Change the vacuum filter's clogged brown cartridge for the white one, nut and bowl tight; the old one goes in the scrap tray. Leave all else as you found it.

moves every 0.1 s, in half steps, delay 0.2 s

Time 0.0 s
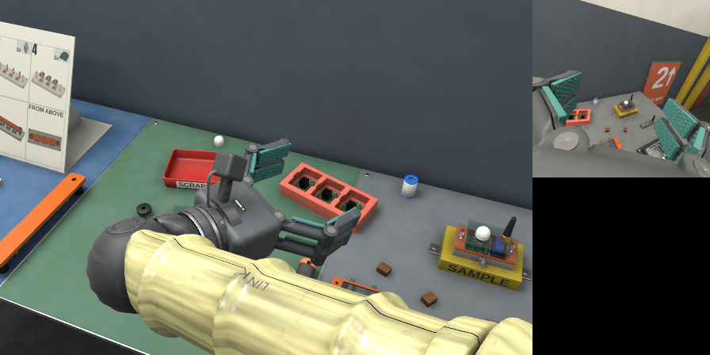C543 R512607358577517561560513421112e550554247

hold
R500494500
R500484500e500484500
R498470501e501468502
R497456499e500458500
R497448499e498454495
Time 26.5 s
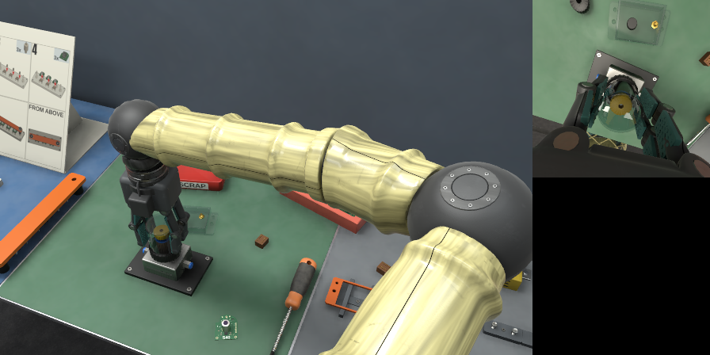C543 R451674399501600500590500456060e546590331

R500498500500602500500
R500500500500602500500e494482499
R500500500500600500500
R500500500500600500500e495482497
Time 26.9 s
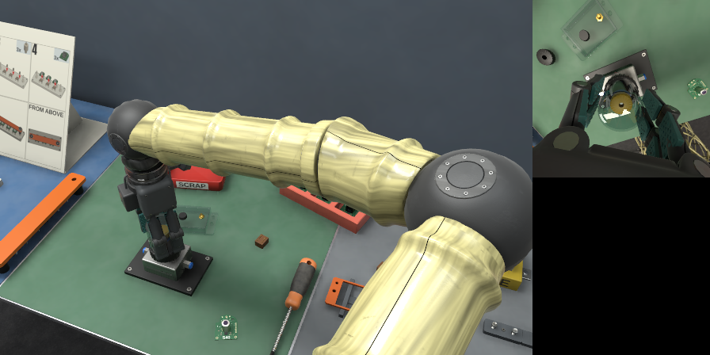C543 R451674399500600500533500406059e544586330

R500498500500602500500
R500500500500602500500e493480497
R498498500500602500500
R498500498500600500500e490476497
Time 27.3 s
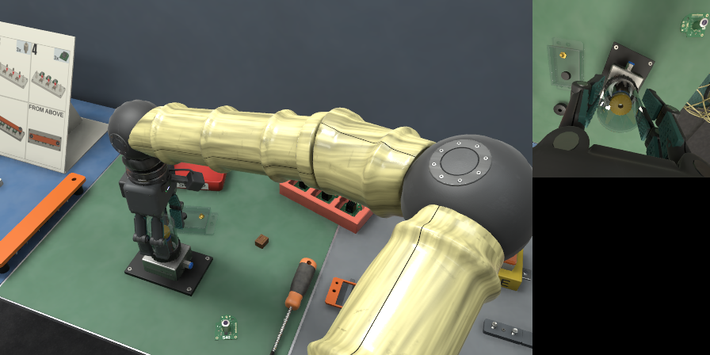C543 R451674400500600500458500409059e542581330

R498498500500602500500
R500498500500602500500e488476498
R500498500500602500500
R500500500500604500500e486474498
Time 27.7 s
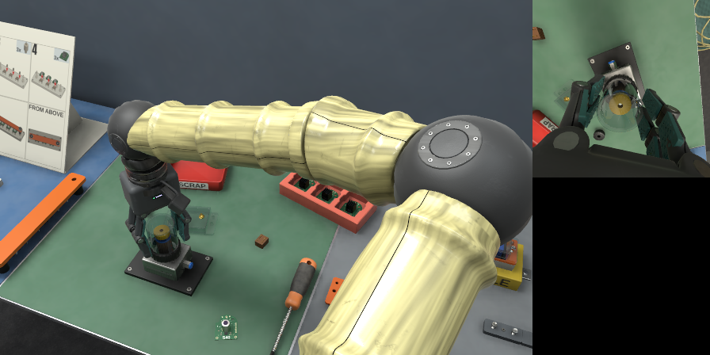C543 R451674399500600500407500464059e540575329

R500498500500606500500
R500500498500606500500e481470497
R498498498500606500500
R498500500500606500500e477468497
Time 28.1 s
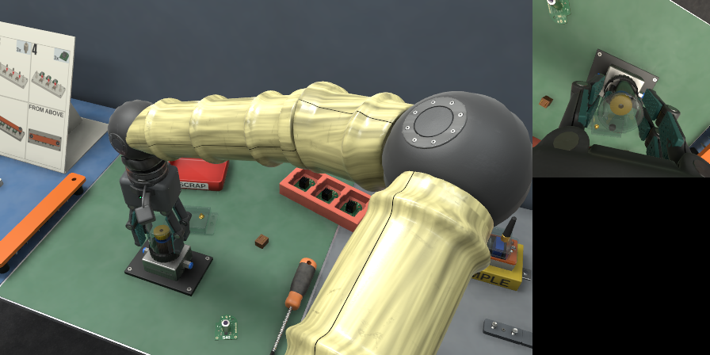C543 R451674399500600500409500542059e536569329

R500498500500606500500
R500500500500606500500e473464496
R498498500500592500460
R500498500500518500460e498496500
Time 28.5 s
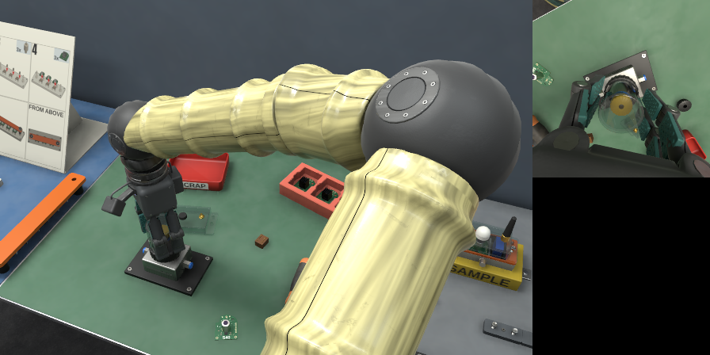C543 R451674399500600500467500595059e530561328

R500498500500436500460
R502500498500398500490e531540504
R502500500500392500490
R500500500498390500490e529542504
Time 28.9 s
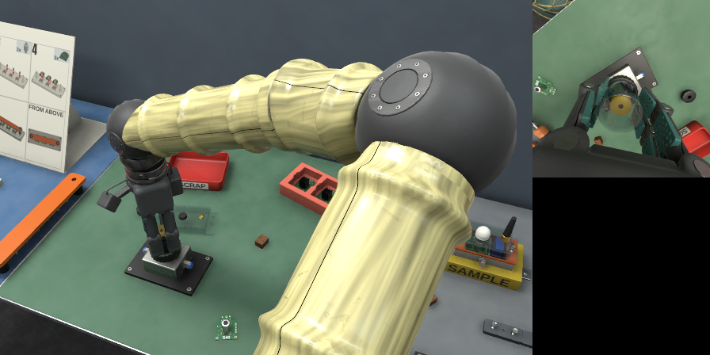C543 R451674399500600500446500584048e532563328

R500498500500392500500
R500498500500392500500e525536502
R500498500500392500500
R498498500500394500500e519532503
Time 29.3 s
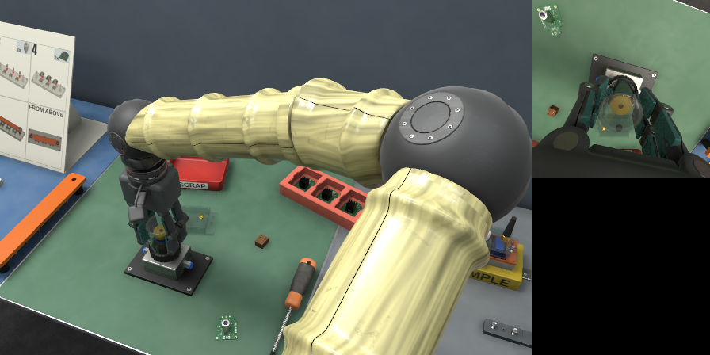C543 R451673399500600500402500517047e537571329

R498496500500396500500
R498496500500398500500e514528502
R498496500500398500500
R498496500500398502500e514528502
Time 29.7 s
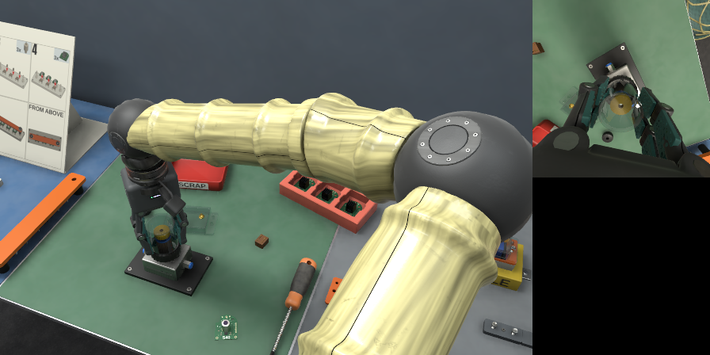C543 R452673399501600500418500442047e540577329

R498496500500400502500e514528502
R496494501500398502500e512524500
R496494501500398502500e510524501
R496494499500398500500
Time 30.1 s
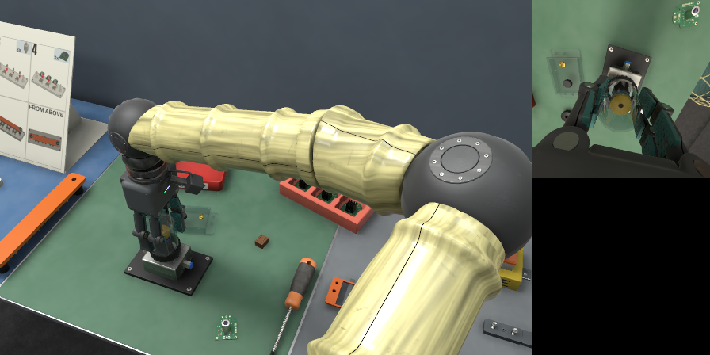C543 R452673400500600500482500402047e543583330

R496494499500398500500e508520501
R496492499500398502500
R496492499498398502500e510522501
R498492498500398502500e508520501
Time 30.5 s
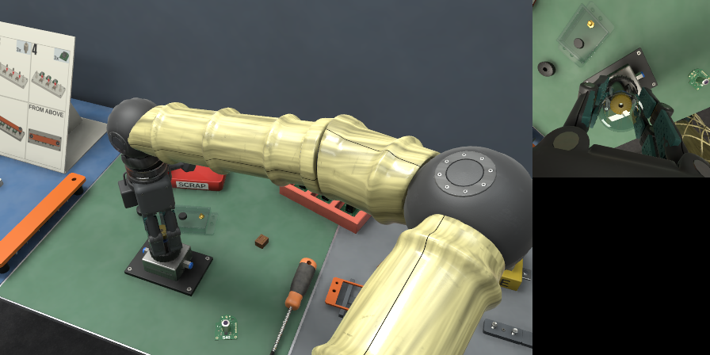C543 R452673400501600500555500417047e545587330

R496492499500398502500e506518501
R498492498500398500500e506518501
R497490496500398502500e508518499
R498494498500398502500e506516499
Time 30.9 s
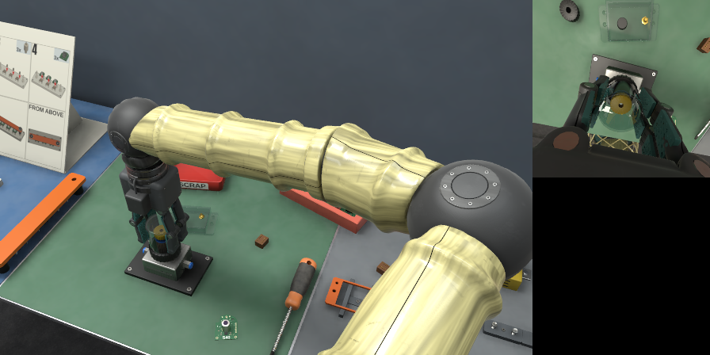C543 R451673400501600500598499479047e546591331

R500500500500406500500
R500502500500442498500e502510502
R500500498500478500500
hold
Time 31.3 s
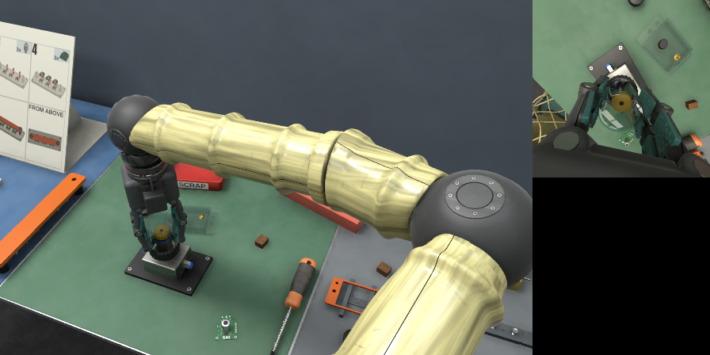C543 R451672400500600500591500541047e547594331

R500498500
hold
hold
R498498500
R498498500
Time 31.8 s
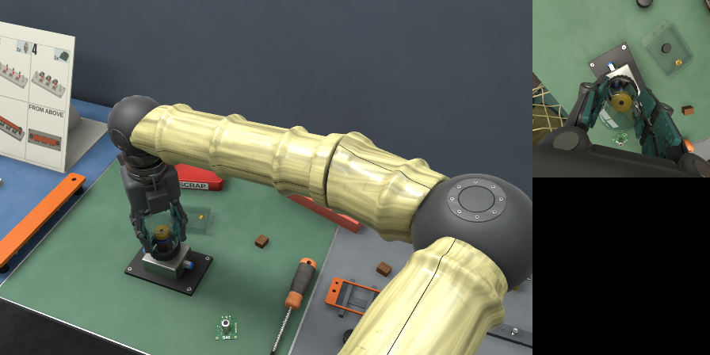C543 R451672400500600500590500543047e547594330

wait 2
R498478498
R498458498500504500500
R500442500500518500500
R500436500500532498500e497470492
